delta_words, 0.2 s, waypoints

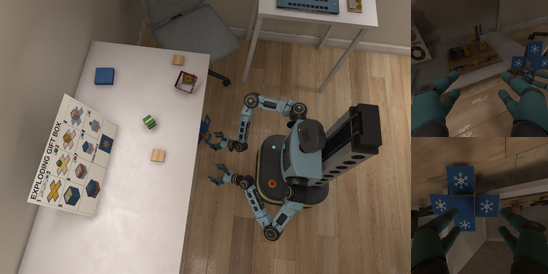R 98 1945 747, -78 49 38, -47 -7 -88, 69, tips 19 -43 131, 19 43 131, -19 43 131, -19 -43 132. L 98 1807 481, -79 49 37, 47 9 88, 70, tips 18 43 131, 19 -43 131, -19 -43 131, -19 43 131. Base. Camera 2118, 2 93 37, 100 -2 0

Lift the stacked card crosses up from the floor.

R left 6 down 4 away 8 close 10t500505499i500495500m500495500r500504499 L tipaway 0 open 1t500500500i500500500m500500500r500500501 B500500500
